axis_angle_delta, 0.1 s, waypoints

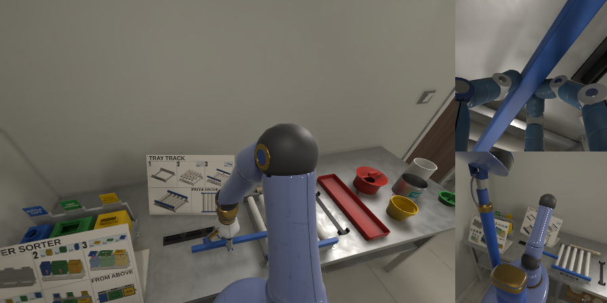R 384 51 107, 0 1 -100, 100 1 0, 10, tips 0 -19 145, 6 8 142, -6 8 141. Base. Camera 24 131 827, 77 -18 -61, -23 -97 0

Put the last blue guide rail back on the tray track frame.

position: 3.3 -7.5 0.8; rotation: -0.98 0.12 -0.13 0.8; gripper: 0.0; thumb: 0.0 2.1 -1.1; index: -1.6 -1.4 -1.3; middle: 1.5 -1.4 -1.2
base: 0.0 0.0 0.0
